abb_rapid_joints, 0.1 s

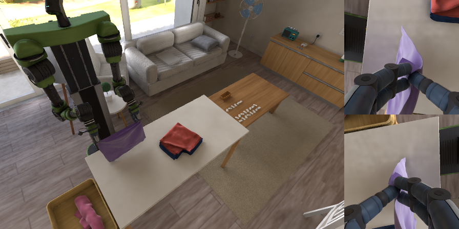R joints -22 -8 139 -18 -90 -160, 415 -127 1100, 7 -1 -100, -99 8 -7, 0, tips 0 -12 145, 12 -1 146, -12 0 146. L joints -14 -10 141 -15 -89 -164, 412 170 1099, 7 1 -100, 99 12 7, 0, tips 0 17 143, 12 5 144, -12 4 144. Torso joints 756. Base. Camera 1217 -205 2140, -49 45 -75, 62 78 5
T_ROB_R: MoveAbsJ [-21.6,-8.0,138.9,-18.1,-90.0,-160.3], vmax, fine, tool0;
T_ROB_R: g_MoveTo 0.0;
T_ROB_R: Set_thumb [0.0,-12.3,145.0];
T_ROB_R: Set_index [11.5,-1.2,146.2];
T_ROB_R: Set_middle [-11.5,-0.3,146.1];
T_ROB_L: MoveAbsJ [-14.5,-10.4,141.0,-14.8,-88.6,-163.8], vmax, fine, tool0;
T_ROB_L: g_MoveTo 0.0;
T_ROB_L: Set_thumb [0.0,17.4,143.4];
T_ROB_L: Set_index [11.5,4.6,144.4];
T_ROB_L: Set_middle [-11.5,4.2,144.1];
Set_torso [756.1];
Set_base [0.0,0.0,0.0];

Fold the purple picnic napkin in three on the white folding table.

T_ROB_R: MoveAbsJ [-22.0,-7.8,139.6,-18.3,-90.9,-160.4], vmax, fine, tool0;
T_ROB_R: Set_thumb [0.0,3.0,138.2];
T_ROB_R: Set_index [11.5,-11.6,140.4];
T_ROB_R: Set_middle [-11.5,-11.8,140.1];
T_ROB_L: MoveAbsJ [-14.5,-11.2,140.5,-14.9,-87.4,-163.5], vmax, fine, tool0;
T_ROB_L: Set_thumb [0.0,7.6,139.5];
T_ROB_L: Set_index [11.5,10.9,141.1];
T_ROB_L: Set_middle [-11.5,11.1,140.4];
Set_base [0.1,-0.2,0.0];
